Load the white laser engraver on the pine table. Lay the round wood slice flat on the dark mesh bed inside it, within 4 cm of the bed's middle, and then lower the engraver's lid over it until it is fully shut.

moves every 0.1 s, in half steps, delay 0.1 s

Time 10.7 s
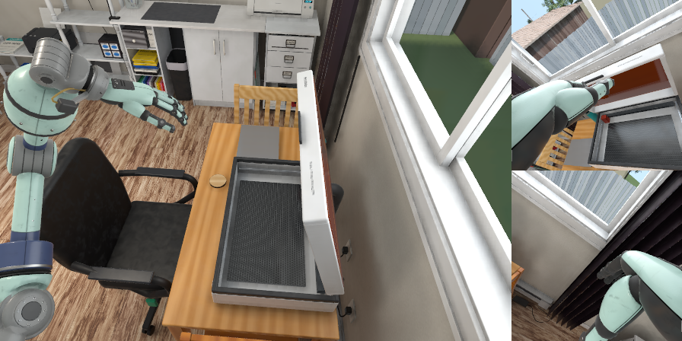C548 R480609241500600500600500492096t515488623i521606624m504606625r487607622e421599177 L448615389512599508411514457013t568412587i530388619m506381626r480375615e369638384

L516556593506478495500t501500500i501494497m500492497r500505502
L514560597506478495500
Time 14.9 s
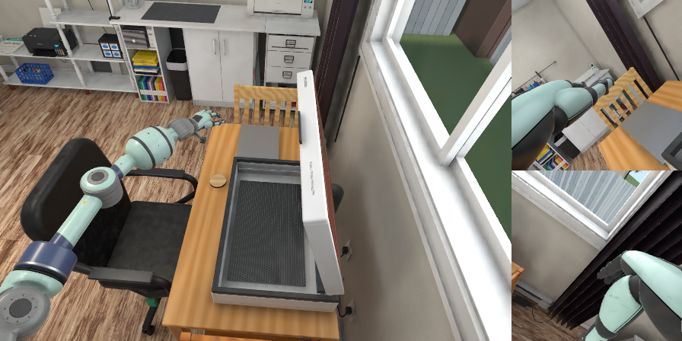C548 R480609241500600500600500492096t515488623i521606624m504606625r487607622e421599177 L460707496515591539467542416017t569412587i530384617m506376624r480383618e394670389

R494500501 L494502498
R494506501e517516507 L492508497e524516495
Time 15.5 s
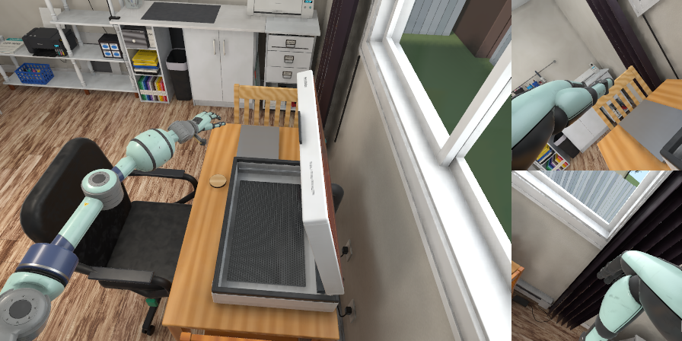C548 R480613241500600500600500492096t515488623i521606624m504606625r487607622e421604177 L460710496515591539467542416017t569412587i530384617m506376624r480383618e394675389

R496542499e517554507 L495544496e525554496
R496548499e518556506 L492552497e524556495
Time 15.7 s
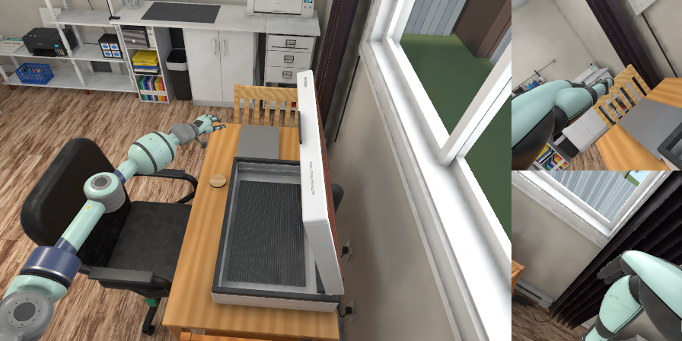C548 R480616241500600500600500492096t515488623i521606624m504606625r487607622e421606177 L460713496515591539467542416017t569412587i530384617m506376624r480383618e394677389

R494552501e518556503 L495552496e524556495
R494548501e516554505 L495548496e524554495
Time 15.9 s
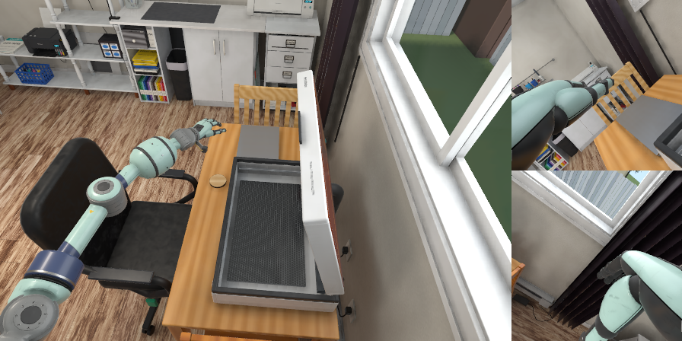C548 R480623241500600500600500492096t515488623i521606624m504606625r487607622e422614176 L460721496515591539467542415017t569412587i530384617m506376624r480383618e394684389

R497540500e516552509 L495542496e524552495
R497538500e516552509 L495538496e524552495
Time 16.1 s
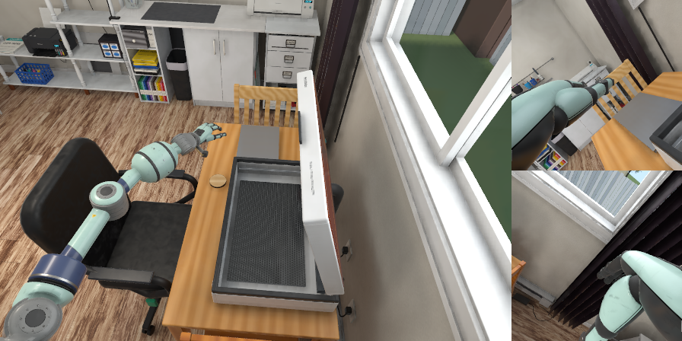C548 R479628241500600500600500492096t515488623i521606624m504606625r487607622e422618176 L460726496515591539467542415017t569412587i530384617m506376624r480383618e395689389

R496540499e516552509 L494540498e524552495
R496540499e515552506 L494544498e524554495
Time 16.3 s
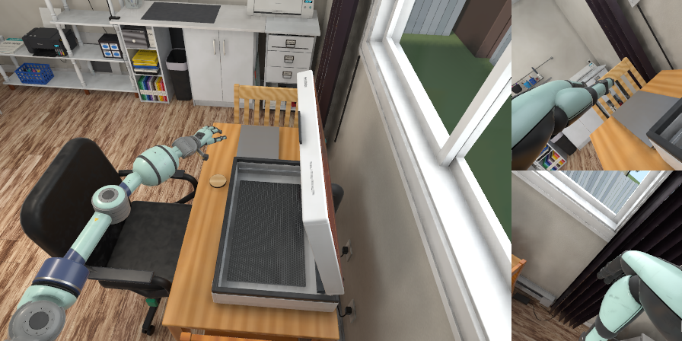C548 R480633241500600500600500492096t515488623i521606624m504606625r487607622e422623176 L460730496515591539467542415017t569412587i530384617m506376624r480383618e395693389

R496538499e514550508 L495540496e522552496
R497540500e515552506 L495542496e521550495
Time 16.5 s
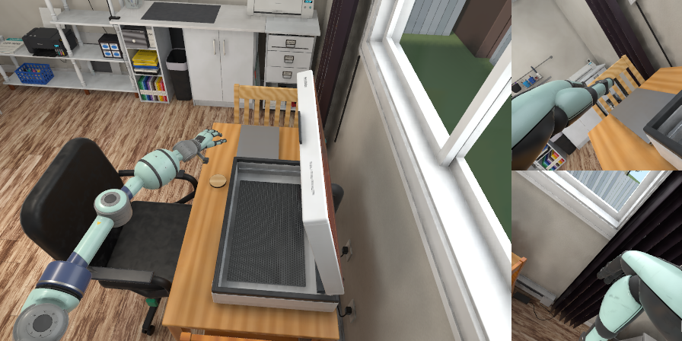C548 R479637241500600500600500492096t515488623i521606624m504606625r487607622e422627176 L460734496515591539467542416017t569412587i530384617m506376624r480383618e395698389

R497540500e516552509 L495540496e521550495
R497540500e516552509 L495538496e521550495
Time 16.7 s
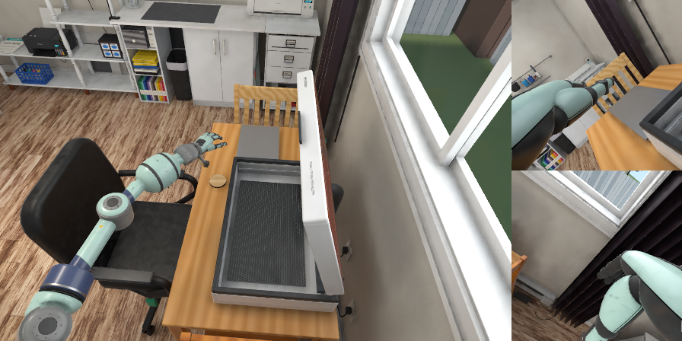C548 R480640241500600500600500492096t515488623i521606624m504606625r487607622e422629176 L459738496515591539467542415017t569412587i530384617m506376624r480383618e395700389

R496540499e514552508 L495542496e521552495
R496540499e514552508 L495542496e522552496
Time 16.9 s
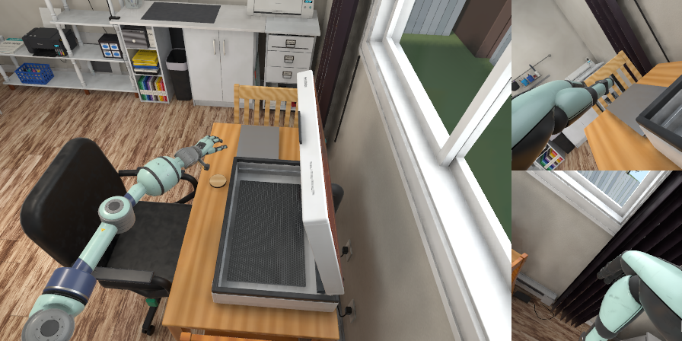C548 R480645241500600500600500492096t515488623i521606624m504606625r487607622e422634176 L460742496515591539467542416017t569412587i530384617m506376624r480383618e395704389

R496542499e515552506 L495544496e524554495
R496542502e515550506 L494540498e522552496
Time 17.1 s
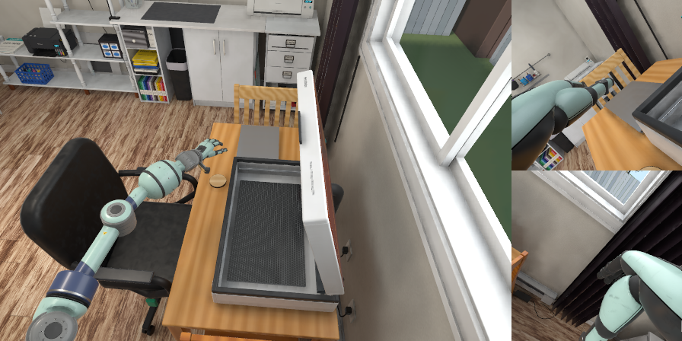C548 R480650241500600500600500492096t515488623i521606624m504606625r487607622e422641176 L460748496515591539467542416017t569412587i530384617m506376624r480383618e395711389

R497540500e515550506 L494542498e521550495
R497538500e514550508 L495540496e521548495
